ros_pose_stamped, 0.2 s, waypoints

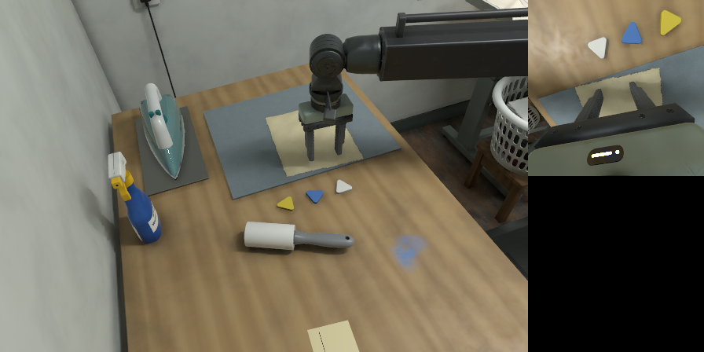R 787 -300 42, 0 0 -100, 100 -9 0, 58. Camera 1074 332 709, -14 -67 -73, -95 30 -10
pose: {position: {x: 0.7866, y: -0.2997, z: 0.0417}, orientation: {x: 0.737, y: 0.676, z: -0.001, w: 0.000}}
gripper: {position: 0.0583}

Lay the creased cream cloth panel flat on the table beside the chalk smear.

pose: {position: {x: 0.7867, y: -0.2997, z: 0.0174}, orientation: {x: 0.736, y: 0.677, z: 0.000, w: 0.001}}
